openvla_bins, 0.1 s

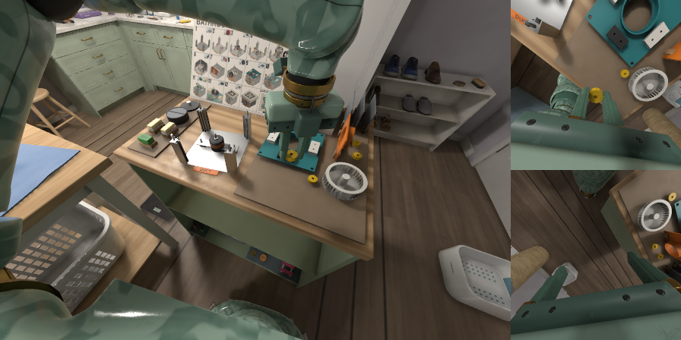R 423 -9 198, 0 63 78, -72 -54 44, 110. L 74 -35 349, 1 63 78, 100 -8 5, 24. Base. Head 14 51. Camera 1262, 0 -63 -78

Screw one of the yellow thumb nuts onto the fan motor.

128 128 128 128 128 128 255 116 119 130 128 120 119 41 128 128 128 128 128
